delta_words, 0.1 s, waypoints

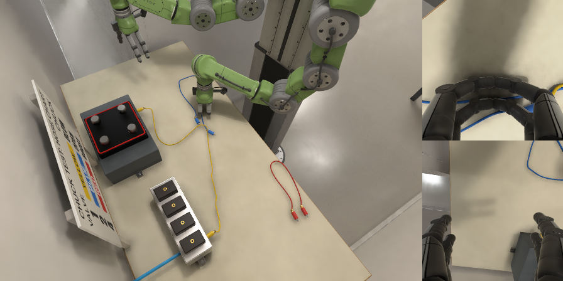R -311 709 860, 0 100 0, 65 0 -76, 126, tips 18 -74 147, 18 74 147, -18 74 147, -18 -74 147. L -14 895 685, 0 100 -1, -2 -1 -100, 0, tips 18 8 130, 18 -4 130, -18 -4 131, -18 6 131. Base. Camera 895, 1 86 51, 100 -1 0

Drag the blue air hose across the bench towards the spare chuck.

R right 0 tipaway 0 L away 25 ccw 3t500497498i500505497m500506497r500493497 B500500500
